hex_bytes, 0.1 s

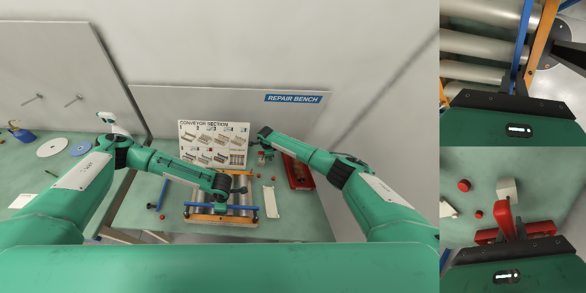R 312 735 538, 36 93 -2, 6 0 100, 15. L 7 693 233, 1 100 0, -6 0 -100, 11. Base. Camera 1674, 0 76 65, 100 0 0

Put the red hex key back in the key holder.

800800800800800800FFF800800800800800800FFF800800800
